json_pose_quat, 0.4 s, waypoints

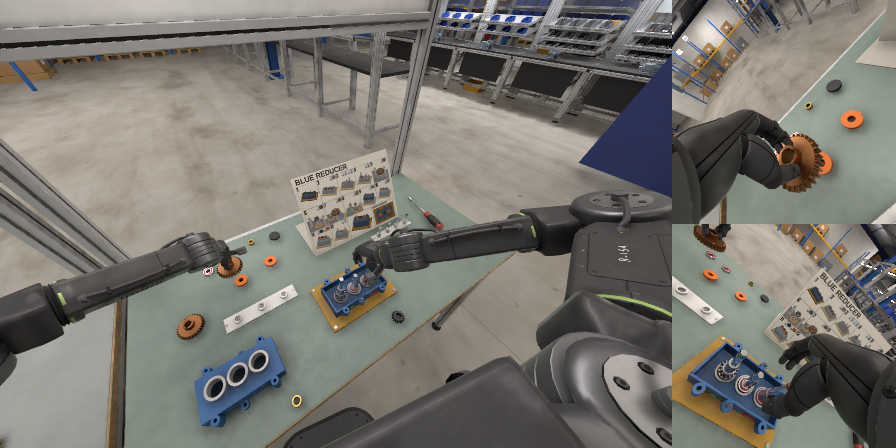R 424 -222 1042, 0 0 -100, 99 17 0, 50, tips 13 8 105, 20 70 105, 6 71 105, -8 34 55, -18 33 50. L 601 142 1005, 0 0 -100, -100 -10 -1, 21, tips 13 -22 104, 20 -55 105, 5 -55 105, -8 -34 48, -18 -34 44. Base. Head -20 45. Camera 131 -29 1563, 66 -24 -71, -34 -94 0
{"right": {"position": [0.424, -0.222, 1.042], "rotation": [0.000, 0.644, 0.765, -0.001], "gripper": 0.050, "thumb": [0.013, 0.008, 0.105], "index": [0.020, 0.070, 0.105], "middle": [0.006, 0.071, 0.105], "ring": [-0.008, 0.034, 0.055], "little": [-0.018, 0.033, 0.050]}, "left": {"position": [0.601, 0.142, 1.005], "rotation": [0.003, -0.741, 0.671, -0.001], "gripper": 0.021, "thumb": [0.013, -0.022, 0.104], "index": [0.020, -0.055, 0.105], "middle": [0.005, -0.055, 0.105], "ring": [-0.008, -0.034, 0.048], "little": [-0.018, -0.034, 0.044]}, "base": [0.000, 0.000, 0.000], "head": [-0.352, 0.793]}

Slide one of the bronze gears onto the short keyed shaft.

{"right": {"position": [0.423, -0.221, 1.042], "index": [0.020, 0.071, 0.106], "middle": [0.005, 0.071, 0.105], "little": [-0.018, 0.033, 0.049]}, "left": {"position": [0.597, 0.122, 1.015], "rotation": [-0.001, -0.737, 0.676, -0.001], "gripper": 0.006, "thumb": [0.016, -0.051, 0.092], "index": [0.017, -0.039, 0.099], "middle": [0.004, -0.041, 0.098], "ring": [-0.008, -0.035, 0.047], "little": [-0.018, -0.035, 0.043]}}
